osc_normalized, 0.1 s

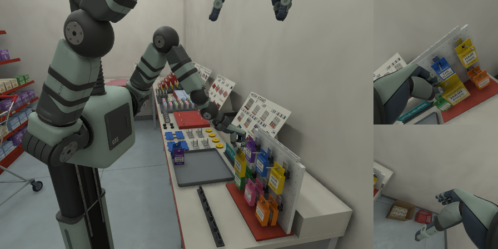R 527 -212 1553, 0 0 -100, 100 0 0, 81, tips 13 -10 103, 18 89 104, 3 89 105, -11 90 102. L 531 191 1104, 21 -15 -97, -83 -55 -10, 0, tips 12 -31 104, 20 -42 106, 5 -43 105, -8 -35 49. Base. Camera 545 -596 1523, -26 89 -38, 96 28 0

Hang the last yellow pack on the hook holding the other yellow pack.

[-0.003, 0.000, 0.002, 0.000, 0.000, 0.000, -1.00, 0.000, 0.000, 0.000, 0.000, 0.000, 0.000, 0.000, 0.000, 0.000, 0.000, 0.000, 0.000, 0.081, -0.092, 0.007, 0.001, 0.004, -0.004, 1.00, 0.000, 0.000, 0.000, 0.000, 0.000, 0.000, 0.000, 0.000, 0.000, 0.000, 0.000, 0.000, 0.000, 0.000, 0.000]
